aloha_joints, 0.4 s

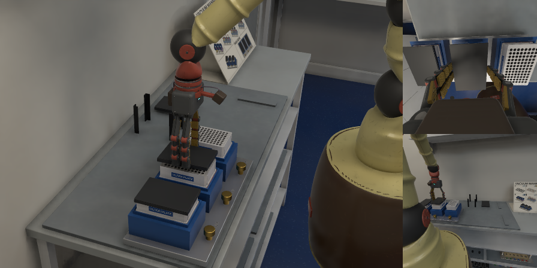R joints -6 7 31 97 5 46 16, 544 71 1025, -2 6 -100, -25 -97 -6, 89. Torso joints 262. Base. Camera 443 1133 1752, 5 -84 -53, -100 -8 3
[-0.100, 0.120, 0.534, 1.701, 0.094, 0.799, 0.282, 0.67, 0.262, 0.000, 0.000, 0.000]

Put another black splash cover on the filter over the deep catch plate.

[-0.099, 0.127, 0.537, 1.699, 0.103, 0.798, 0.275, 0.62, 0.262, 0.000, 0.000, 0.000]
